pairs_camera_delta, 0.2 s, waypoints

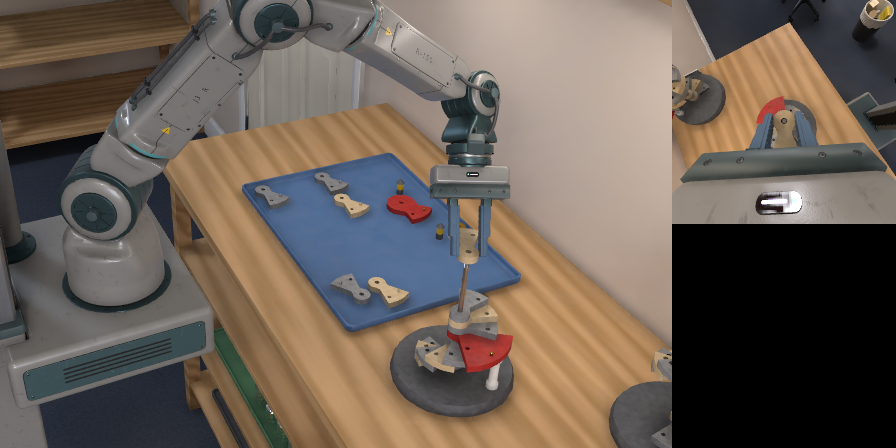R 195 36 1352, -2 100 -2, -100 -2 -4, 30. Base. Camera 1024, 3 -83 -56

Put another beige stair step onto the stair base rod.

position x=-1 y=+18 z=+13 grip=-9 | base forward=+0 left=+0 turn_left=+0.0
